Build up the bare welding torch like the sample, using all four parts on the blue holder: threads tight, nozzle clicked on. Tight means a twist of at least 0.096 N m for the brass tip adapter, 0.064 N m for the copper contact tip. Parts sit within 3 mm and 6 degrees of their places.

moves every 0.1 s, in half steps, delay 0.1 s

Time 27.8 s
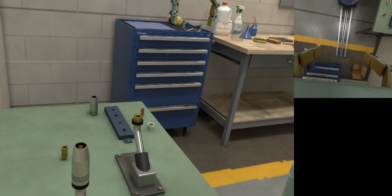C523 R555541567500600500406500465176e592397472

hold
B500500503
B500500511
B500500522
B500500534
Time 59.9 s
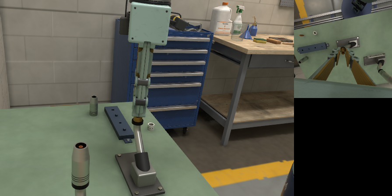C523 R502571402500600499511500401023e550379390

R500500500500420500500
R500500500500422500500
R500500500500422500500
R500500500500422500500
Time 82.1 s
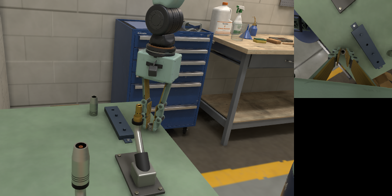C523 R514609452500600500408500540021e531408439

R499446494500482500500
R496424476500472500500
R488416457500466498500
R486414441500462498500
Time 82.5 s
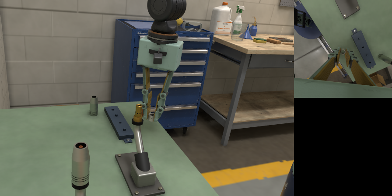C523 R513596449499600501403499525021e538400433

R485420433498460498500
R483426427496460498500
R480428424496462498500
R480430422496462498500
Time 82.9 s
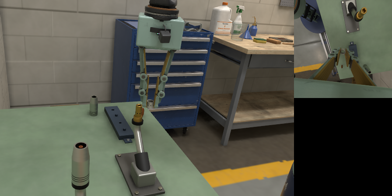C523 R510579434500600502400500496021e548386414

R480434418496462498500
R479438416496462500500
R479444414496460500500
R482458419494460499500
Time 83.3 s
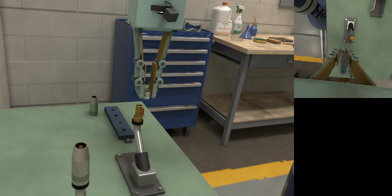C523 R506566418500600502404500470021e558377396

R483474429494464499500
R487494449494470499500
R493508471494478501500
R495512488496488500500
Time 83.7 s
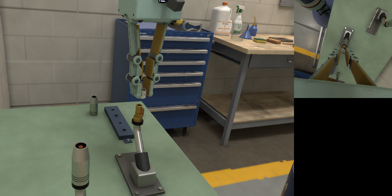C523 R502559403500600502416501446021e562374387

hold
hold
hold
R500510500
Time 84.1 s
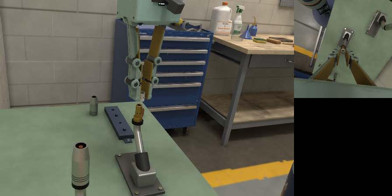C523 R501561402500600500419500441021e560375387

R500518500
R500522500
R502522500
R500524500
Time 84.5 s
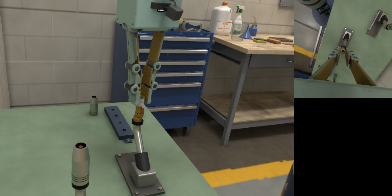C523 R502564402500600500419500441021e557376388

R500528500
R500526500
R500520500
R500514500
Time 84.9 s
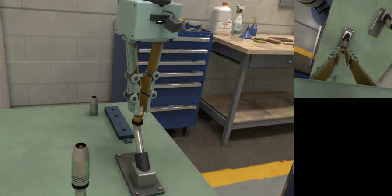C523 R502570402500600500419500441021e552379389

R500510500
hold
hold
R500502500500500500517
hold
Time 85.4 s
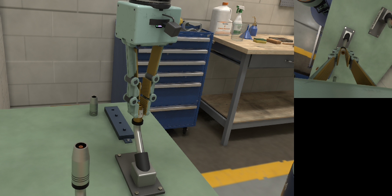C523 R502572402500600500419500441021e550380390

hold
hold
hold
hold
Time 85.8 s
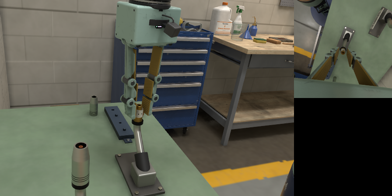C523 R501572402500600500419500441036e549380390

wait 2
R500474500500492500496
R500446504500482500500
R502424524500472500500
R501426550500466500500
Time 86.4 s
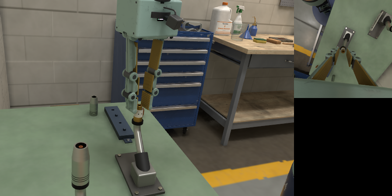C523 R501568402500600500422500438034e555377388

R504448580498462498500
R506478600500462498500
R505508608502462498500
R507522606502462500500
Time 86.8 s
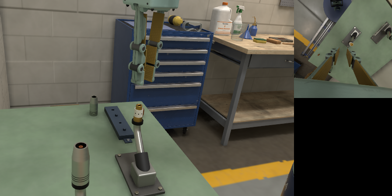C523 R502555418499600499444499417034e566373394

R506534604504462500500
R506542602506462499500
R506550598506462499500
R506556596506462499500
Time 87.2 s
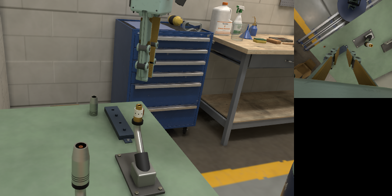C523 R504561440500600497470497405034e561378409

R507562592506462499500
R507566590506462501500
R506574582506462501500
R505578574506462501500
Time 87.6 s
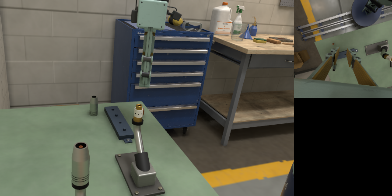C523 R505572458500600497496497400034e553388426

R504578558506462499500
R502572540506464499500
R500556522506470501500
R501538510504478502500
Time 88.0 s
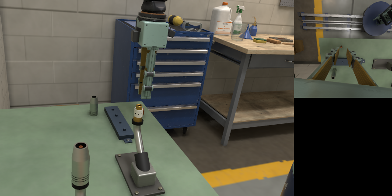C523 R506590473501600498528498404034e544400441

R502518502504488502500
hold
hold
hold
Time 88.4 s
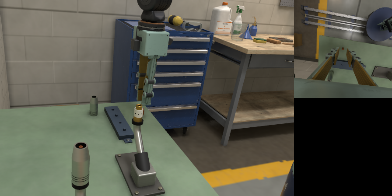C523 R506596474500600500538499407034e542403443

R500524500
R502544500
R500550502
R500540500
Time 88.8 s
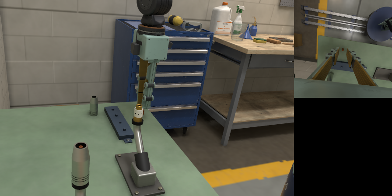C523 R506600474500600500538500407034e539406446

R500528500
R500518500
hold
R500502500
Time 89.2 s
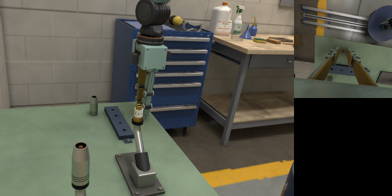C523 R506607474500600500538500407034e535411449

hold
R500500500500500500466
hold
hold
hold
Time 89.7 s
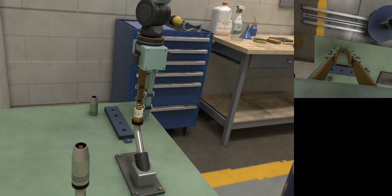C523 R506607474500600500538500407029e535411449

hold
hold
hold
hold
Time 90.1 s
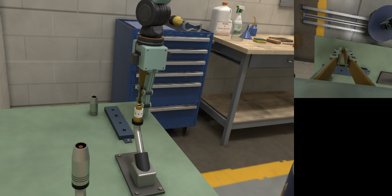C523 R506607474500600500538500407010e535411449

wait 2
R500474496500492500500
R499448486500482500500
R498428460500472500500
R496426436500466500500
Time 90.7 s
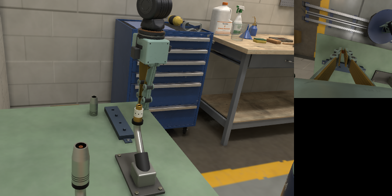C523 R506602473500600500544500410010e538407445

R496424420498462498500
R497428414498462496500
R495434410496462496500
R495436408496462498500
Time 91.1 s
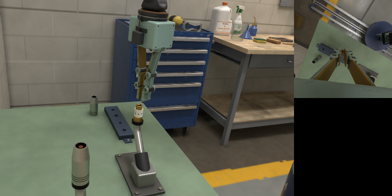C523 R505585457499600502567502426010e545393427

R495436408496462498500
R495438406494462499500
R495440406494460499500
R494444404494460499500
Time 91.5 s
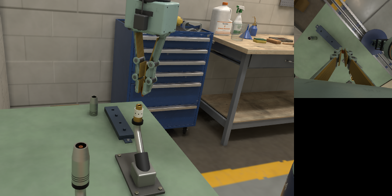C523 R504569434500600502587501451010e553382409

R492446402496462498500
R492450402496462498500
R495460408494462499500
R496474420494464499500
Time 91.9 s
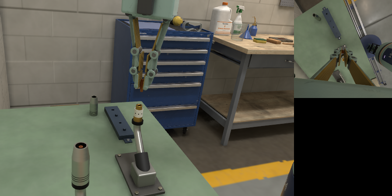C523 R502558413500600503598501479010e562374393

R498494442494470499500
R497508466494478499500
R497508486
R498504496496498500500
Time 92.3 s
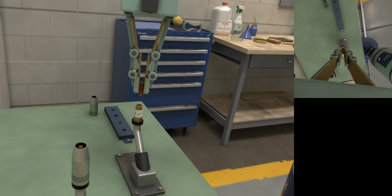C523 R502556402500600502600500499010e564373386

hold
hold
R500510500
R500522500
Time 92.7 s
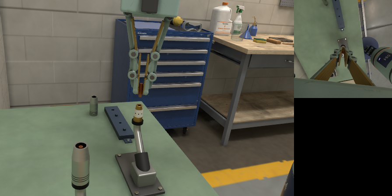C523 R501557402500600500600500499010e564373386

R500526500
R500520500
R500512500
R502510500
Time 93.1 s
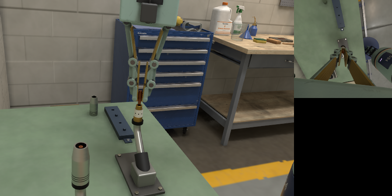C523 R501562402500600500600500499010e559375388

R502510500
R500510500
hold
hold
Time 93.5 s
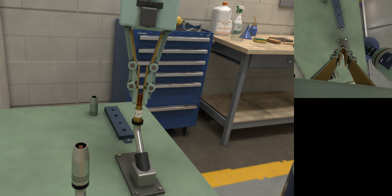C523 R501563402500600500600500499010e557376388

R500504500500532500500
R500504500500566500500
R500504500500578500500
R500504500500580500500
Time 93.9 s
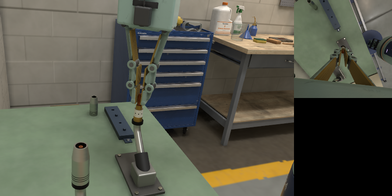C523 R501564402500600500595500468010e557376388

R500504500500580500500
R500504500500578500500
R500504500500580500500
R500504500500580500500
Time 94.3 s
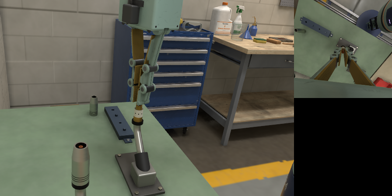C523 R502564402500600500559500420010e557376388

R500504500500578500500
R500504500500578500500
R500504500500580500500
R500504500500580500500
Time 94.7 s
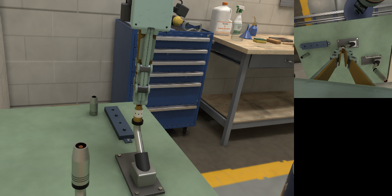C523 R502564402500600500503500400010e557376388

R500504500500580500500
R500504500500580500500
R500504500500580500500
R500504500500578500500
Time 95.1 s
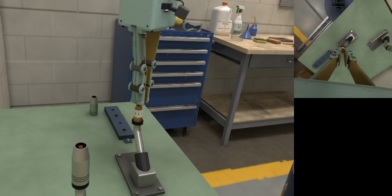C523 R502564402500600500452500413010e557376388

R500504500500578500500
R500504500500580500500
R500504500500580500500
R500504500500580500500
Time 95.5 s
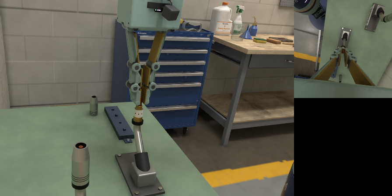C523 R501564402500600500407500462010e557376388

R500504500500580500500
R500504500500578500500
R500504500500578500500
R500504500500580500500
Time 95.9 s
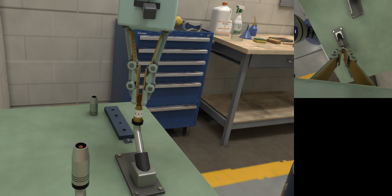C523 R501564402500600500401500514010e557376388

R500504500500580500500
R500504500500580500500
R500504500500578502500
R500504500500578502500
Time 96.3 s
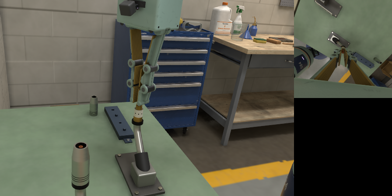C523 R501564402500600500432500574010e557376388

R500504500500580500500
R500504500500580500500
R500504502500578500510
R500504502500554500509
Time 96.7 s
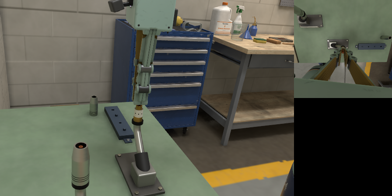C523 R501564402500600501486499599010e557376388

R500504500500522500500
R500502500500480500500
R500500500500440500500
R500500500500422500500
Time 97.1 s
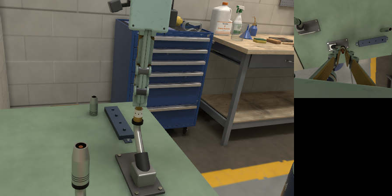C523 R501564402500600500489500599021e556376388

R500498500500420500500
R500498500500420500500
R500500500500420500500
R500500500500422500500
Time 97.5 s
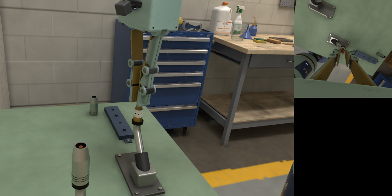C523 R501564402500600500433500575020e557376388

R500500500500422500500
R500500500500420500500
R500500500500420500500
R500500500500420500500
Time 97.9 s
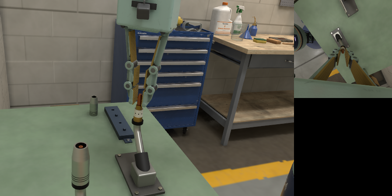C523 R501564402500600500402500522020e557376388

R500500500500422500500
R500500500500422500500
R500500500500420498500
R500500500500420498500
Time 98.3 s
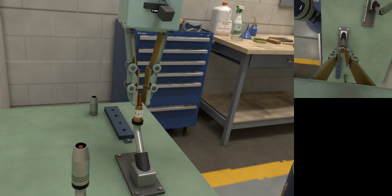C523 R501564402500600500408500462020e557376388

R500500500500422500500
R500500500500422500500
R500500500500422500500
R500500500500420500500
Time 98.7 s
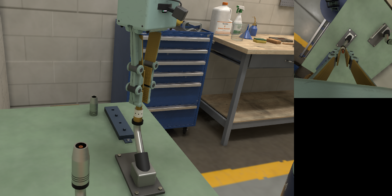C523 R501564402500600500447500415020e557376388

R500500500500420500500
R500500500500422500500
R500500500500422500500
R500500500500420500500
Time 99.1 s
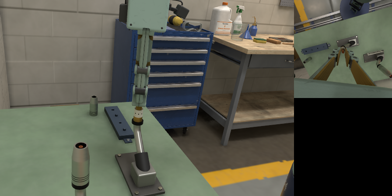C523 R501564402500600500505500400020e557376388

R500500500500420500500
R500500500500422500500
R500498500500422500500
R500500500500420500500
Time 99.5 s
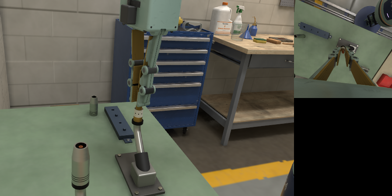C523 R501564402500600500562500422020e557376388

R500500500500422500500
R500500500500422500500
R500500500500420500500
R500500500500420500500
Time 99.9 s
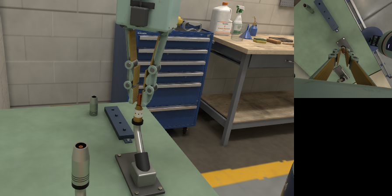C523 R501564402500600500596500472020e557376388

R500500500500422500500
R500500500500422500500
R500500500500420500500
R500500500500420500500
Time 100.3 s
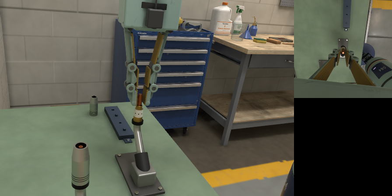C523 R501564402500600500594500533020e557376388

R500500500500422500500
R500500502500422500500
R500500500500426500481
R500500500500452500500
